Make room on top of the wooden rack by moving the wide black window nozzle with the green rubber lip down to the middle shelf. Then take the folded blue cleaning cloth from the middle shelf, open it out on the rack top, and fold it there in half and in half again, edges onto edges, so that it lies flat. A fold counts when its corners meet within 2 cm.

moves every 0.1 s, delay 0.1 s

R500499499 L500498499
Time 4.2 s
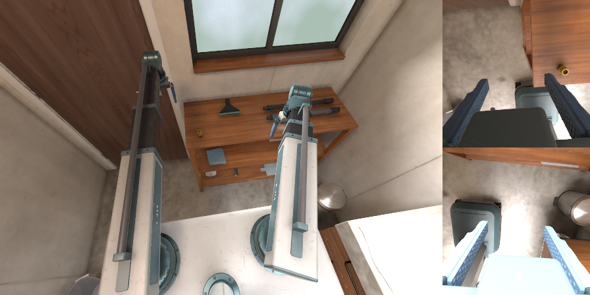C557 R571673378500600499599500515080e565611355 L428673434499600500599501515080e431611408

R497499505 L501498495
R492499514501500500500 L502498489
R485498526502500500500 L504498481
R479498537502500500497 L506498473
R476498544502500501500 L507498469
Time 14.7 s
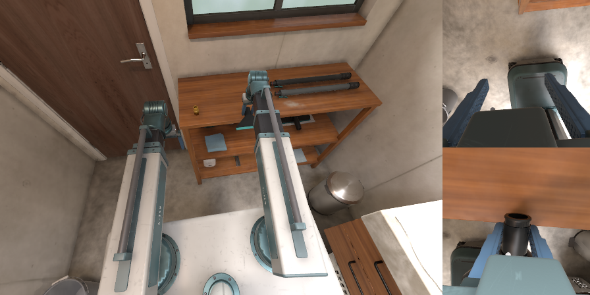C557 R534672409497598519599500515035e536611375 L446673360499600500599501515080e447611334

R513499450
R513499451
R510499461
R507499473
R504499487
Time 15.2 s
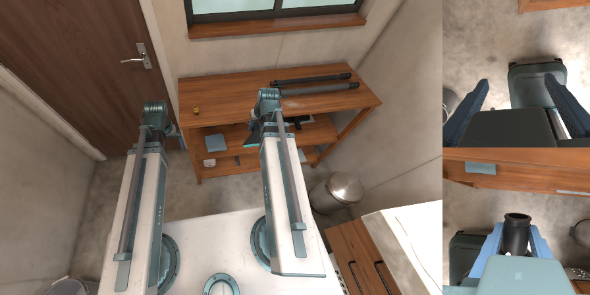C557 R541672385497598519599500515035e541611350 L446673360499600500599501515080e447611335

R501499496
hold
hold
hold
hold
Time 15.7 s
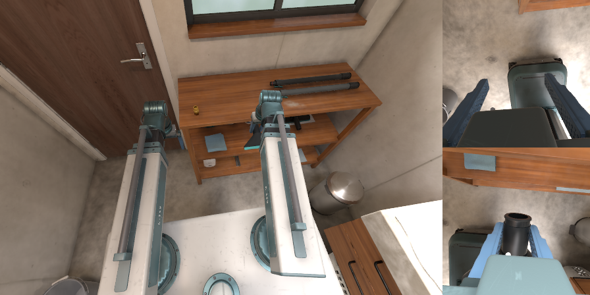C557 R541672383497598519599500515035e542611347 L446673360499600500599501515080e447611334

R500498498
hold
hold
hold
R500499499 L500500499
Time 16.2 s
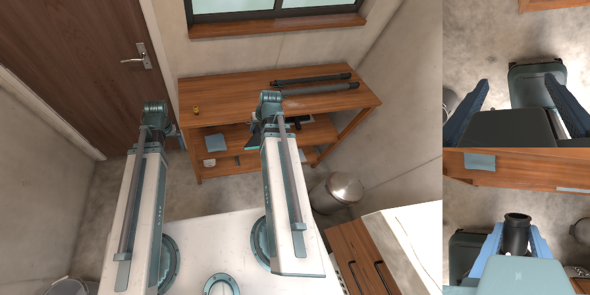C557 R541672383497598519599500515035e542611347 L446673360499600500599501515080e447611334

R500502499e500503500 L500502499e500503500
R500505499e500507499 L500506499e500507500
R500509499e500511499 L500509499e500511500
R500512499e500514499 L500512499e500514500
R500515499e500517500 L500516499e500517500
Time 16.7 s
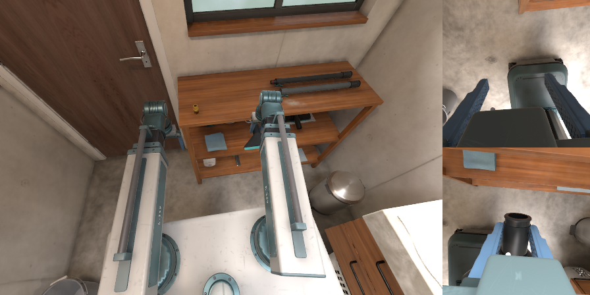C557 R541672383497598519599500515035e542610347 L446673360499600500599501515080e447610334

R500518499e500519500 L500519499e500519500
R500521499e500521501 L500522499e500521500
R500524499e500522502 L500525500e500522500
R500527499e500522503 L500528500e500522500
R500526499e500522502 L500527499e500522500
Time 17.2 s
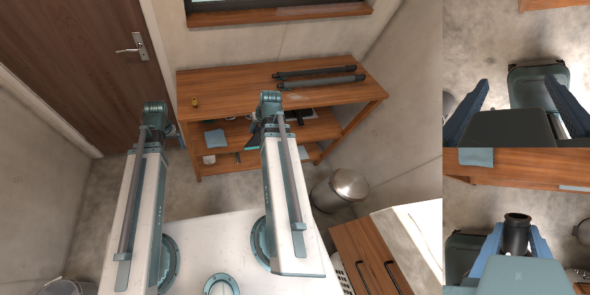C557 R541672383497598518599500515035e542609347 L446673360499600500599501515080e447609334

R500526500e500522501 L500527499e500522499
R500527500e500522501 L500528499e500522500
R500526499e500522500 L500527499e500522500
R500527499e500522500 L500528499e500522500
R500527499e500522500 L500528499e500522500
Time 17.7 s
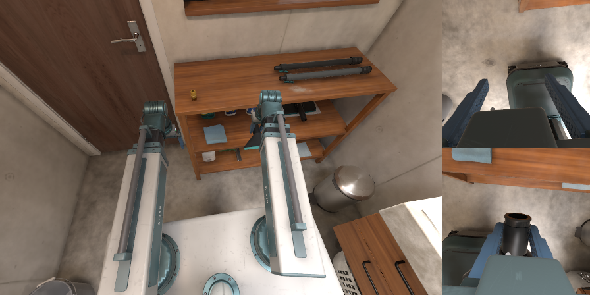C557 R541672383498598518599500515035e542609348 L446673360499600500599501515080e447609334

R500527499e500522500 L500528500e500522500
R499527499e500522500 L500528500e500522500
R499527499e500522500 L500528499e500522500
R500527499e500522500 L500528499e500522499
R500525499e501522500 L500526499e500522500
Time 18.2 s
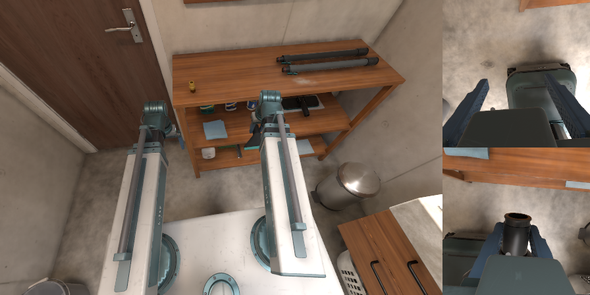C557 R541672383498598518599500515035e542609348 L446673360499600500599501515080e447609334

R500526500e501522500 L500527499e500522500
R500526500e501522501 L500527499e500522500
R500527499e501522501 L500528500e500522500
R500527499e500522500 L500528500e500522500
R500527499e500522500 L500528499e500522500
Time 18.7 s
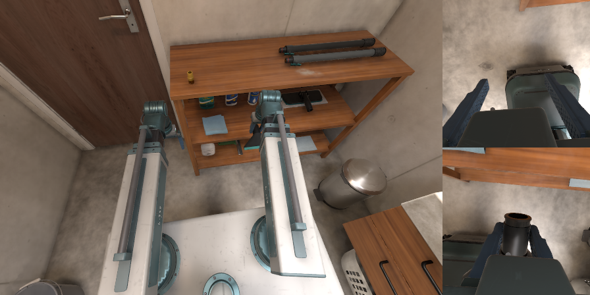C557 R541672383498598518599500515035e542609348 L446673360499600500599501515080e447609334

R500527499e500522500 L500528499e500522500
R500527499e501522500 L500528499e500522500
R500527500e501522500 L500528500e500522500
R500526500e501522500 L500527500e500522500
R500526499e500522499 L500527499e500522500
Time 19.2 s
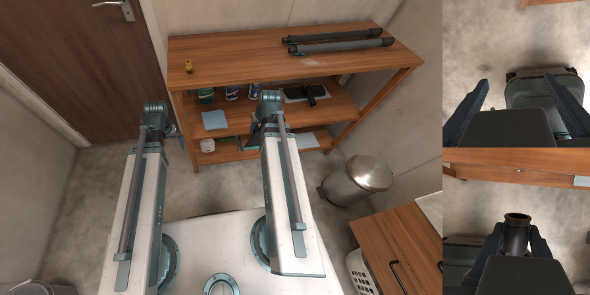C557 R541672383498598518599500515035e542609348 L446673360499600500599501515080e447609334

R500526499e500522500 L500527499e500522499
R500526499e500522500 L500527499e500522500
R500526499e500522500 L500527500e500522500
R500527499e500522501 L500528500e500522500
R500526500e500522501 L500527500e500522500
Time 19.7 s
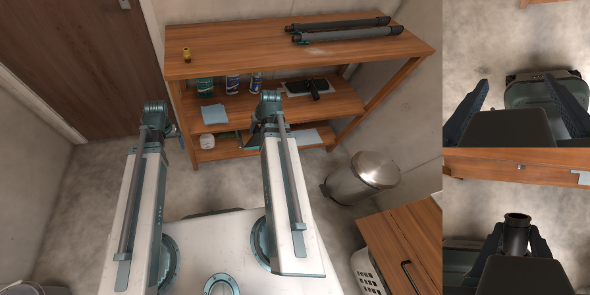C557 R541672383498598518599500515035e542609347 L446673360499600500599501515080e447609334

R500526500e500522500 L500527499e500522500
R500526499e500522500 L500527499e500522499
R500526499e500522500 L500527499e500522500
R500523500e501522499 L500524500e500522500
R500520500e501522498 L500521500e500522500
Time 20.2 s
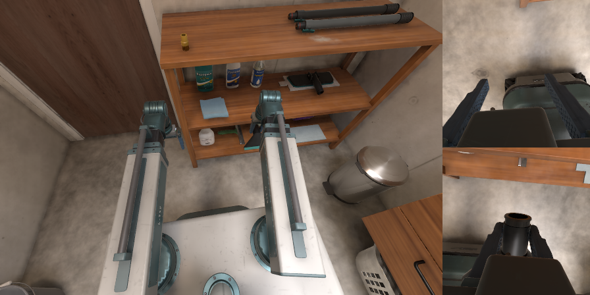C557 R541672383498598518599500515035e542609347 L446673360499600500599501515080e447609334

R500515499e501517498 L500516499e500517500
R500509499e500511499 L500510499e500511499
R500504499e500506500 L500505500e500506500
Re500503500 L500502500
R500499499
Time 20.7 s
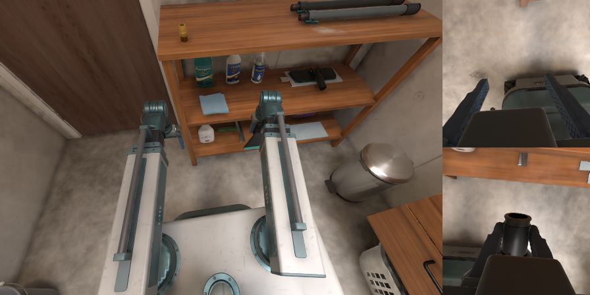C557 R541672383497598519599500515035e542610347 L446673360499600500599501515080e447610334

hold
hold
R500499509
R500499520
R501499533
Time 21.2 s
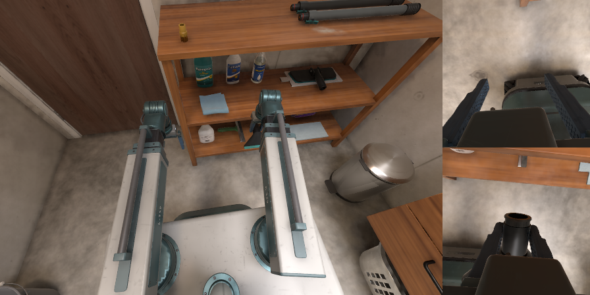C557 R541672386497598519599500515035e542611348 L446673360499600500599501515080e447611335

R502498543
R502499547
R501498547
R501498547
R502498547
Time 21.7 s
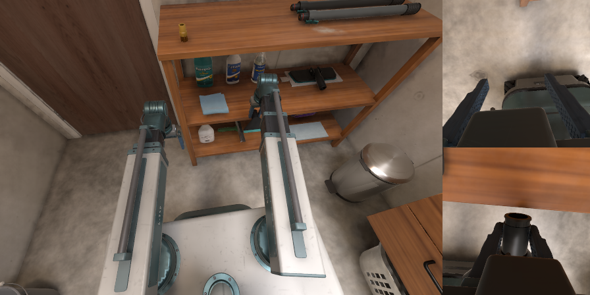C557 R542672409497598519599500515035e543611371 L446673360499600500599501515080e447611334

R502498547
R501498547
R501498547
R502498546
R502498546
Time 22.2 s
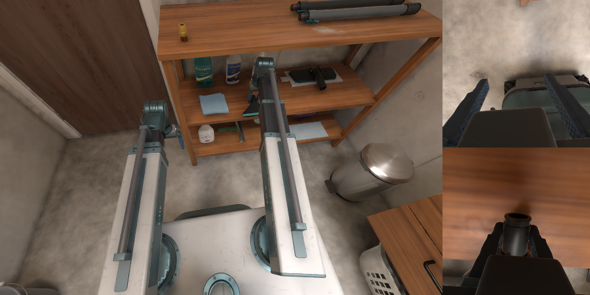C557 R543672436497598518599500515035e544611397 L446673360499600500599501515080e447611334

R501498545
R501498536
R501498524
R501498512
R500498503
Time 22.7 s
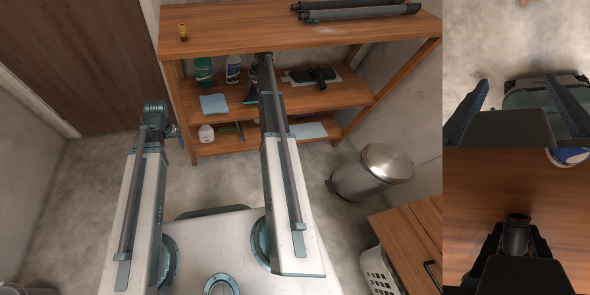C557 R544672455497598519599500515035e544611418 L446673360499600500599501515080e447611334

hold
hold
hold
R500503500e500505500 L500504499e500505500
R500510500e500512500 L500511499e500512500
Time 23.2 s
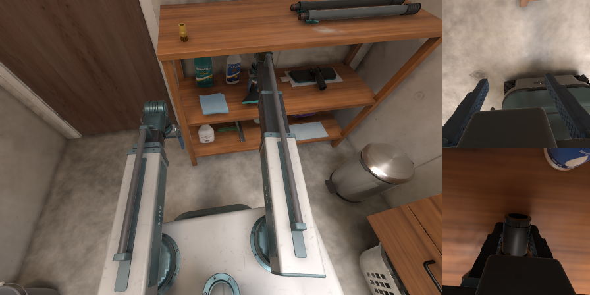C557 R544672455497598519599500515035e544610419 L446673360499600500599501515080e447610334

R500515499e500517500 L500516500e500517500
R500512499e500514499 L500513500e500514500
R500505499e500507500 L500506499e500507500
L500500499
hold
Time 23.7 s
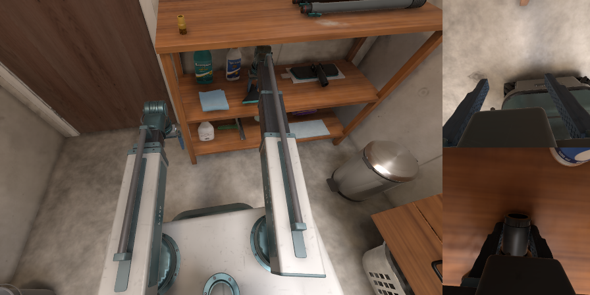C557 R544672455497598519599500515035e544611419 L446673360499600500599501515080e447611334

hold
hold
R500498500500500500527
hold
hold
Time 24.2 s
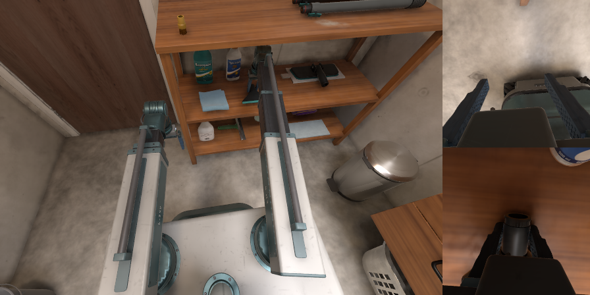C557 R544672455497598519599500515035e544611419 L446673360499600500599501515080e447611334

hold
hold
R500498499
hold
hold
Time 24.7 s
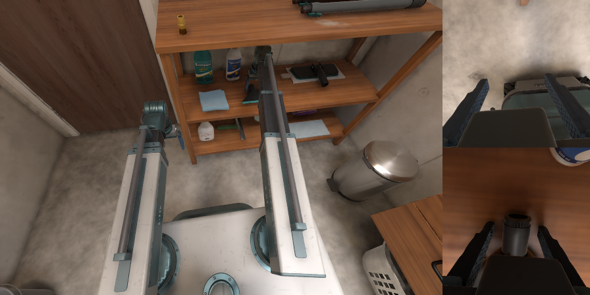C557 R544672455497598519599500515062e544611419 L446673360499600500599501515080e447611334

hold
hold
hold
hold
R500498500
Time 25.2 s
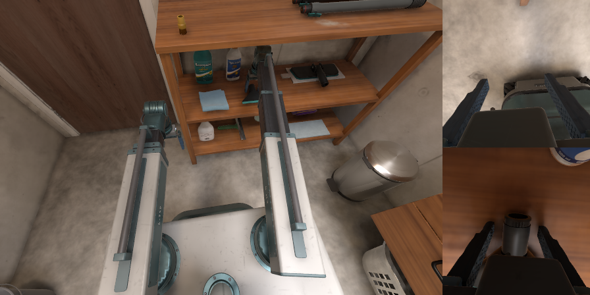C557 R544672455497598519599500515062e544611419 L446673360499600500599501515080e447611334

hold
hold
hold
R500497500 L500497500
R500493500e500495500 L500494500e500495500
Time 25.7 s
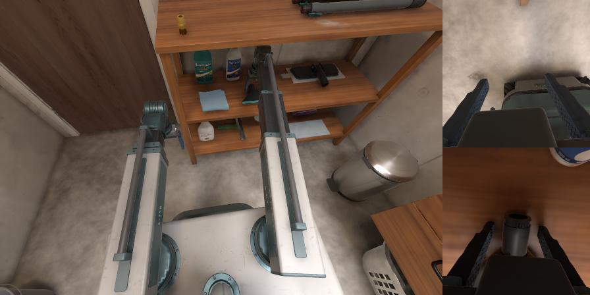C557 R544672455497598519599500515062e544611419 L446673360499600500599501515080e447611334

R500491499e500493499 L500491499e500493500
R500492499e500495499 L500493499e500495500
hold
hold
R500497499505500501500 L508499505504497500500
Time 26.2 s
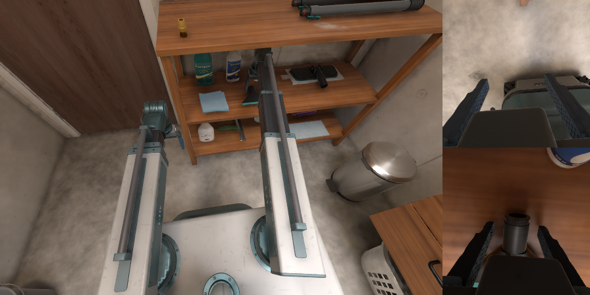C557 R544672455497598519599500515062e544611419 L446673360499600500599501515080e447611334

R500494499510500502500 L517498512508494501492
R500489498515500502500 L527496519512491502500
R500484497519500502500 L535494525516488502487
R503480494520498502500 L539491527518487502500
R507480490519496501500 L539489528519487502494
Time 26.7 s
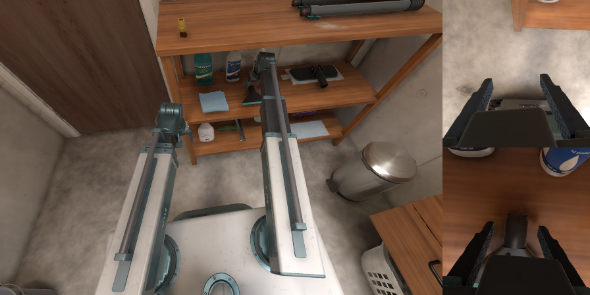C557 R544668454494591542599499515062e546611406 L459672369495598521595499530067e458611332

R513484481514492497500 L538486528519487501500
R519489472509488493500 L537483528518487501496
R526493466505484490500 L534482530517485502500
R530497461503482488500 L529484533515484502500
R531498459502482487500 L521489538510481500500
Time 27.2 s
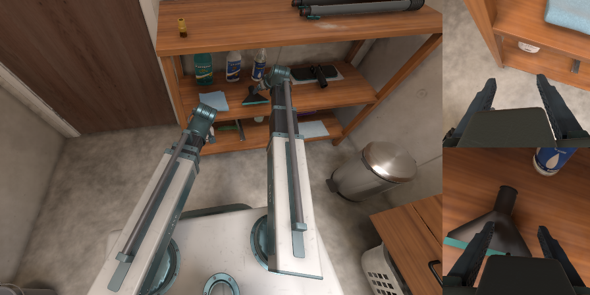C557 R554662441491582557592485535062e554611384 L479664385482586548585489552058e479611331

R530498459502481487500 L514493542505479499500
R530499460502481487500 L511496544503478499500
R530499460502481486503 L510497544502477499500
R530500462501481486500 L508498544502477499500
R529502464499480486493 L506499543500477499500
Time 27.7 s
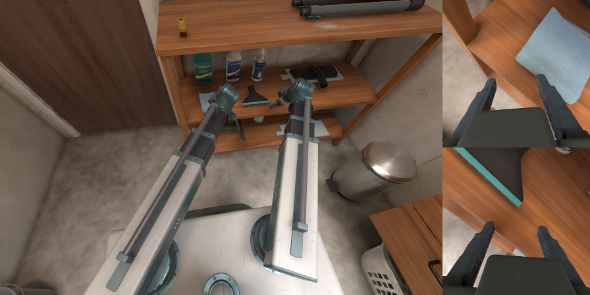C557 R570662419491582557568463564062e568611362 L487662409463582544557482580058e497611355

R528504467498479486500 L504502541497477499500
R528505469497478486489 L501504539494477499500
R528506471496477485500 L499506538491477498500
R529506471496476485495 L498506537490477497500
R528505471496477486500 L497504536489477497500
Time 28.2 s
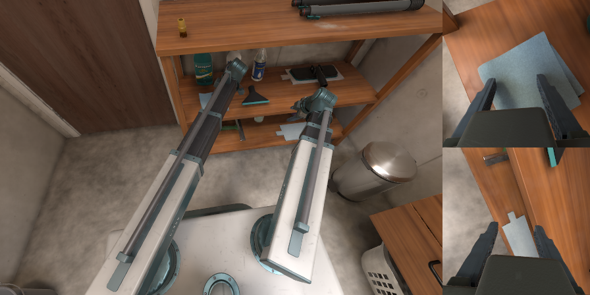C557 R586665402491587549525454585046e580611350 L488665431452586516517491598058e508611393

R527505472496478486500 L499502535489477497500
R522503478497482488500 L499500528491482498500
R515501484498488492500 L499499519494488498500
R508500491499494496500 L499498509497494499500
R502499497500498498503
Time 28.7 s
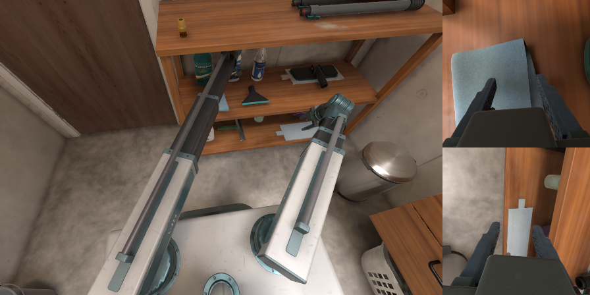C557 R597668390493590542487457590046e589611344 L488666446455588487484507598058e507611430

hold
hold
hold
R500499500500500500495
hold
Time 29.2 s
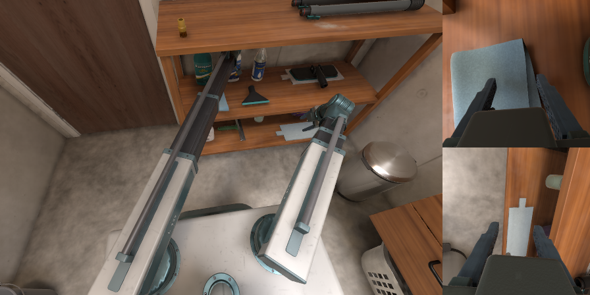C557 R598668390494591542486458590049e589611343 L488666446455588486483507598058e507611431

hold
R499498499500500500505
hold
hold
hold
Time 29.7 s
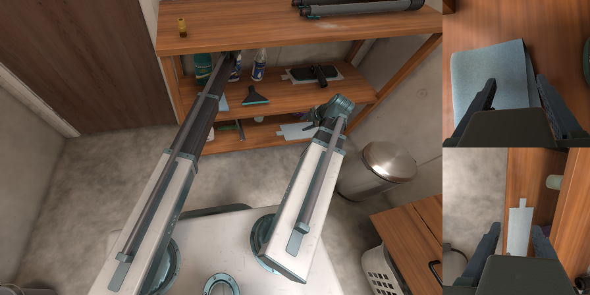C557 R598668390494591542486458590044e589611343 L488666446455588486484507598058e507611431

hold
hold
hold
L499504500501499494500
L498509500502499489500
